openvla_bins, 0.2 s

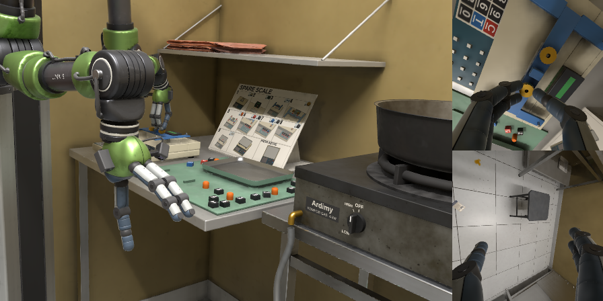R -111 115 733, 41 89 -19, 64 -43 -63, 126, tips 0 -75 146, 12 74 147, -12 74 147. L -241 -93 1810, -5 98 20, 43 -16 89, 15, tips 0 17 145, 12 -16 146, -12 -16 147. Base. Camera 423, 5 -98 -21

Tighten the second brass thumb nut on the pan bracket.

128 128 128 128 128 128 255 128 128 128 128 128 128 128 128 128 128 130 128 126 161 136 21 128 126 128 128 130 128 128 130 128 128 128 128
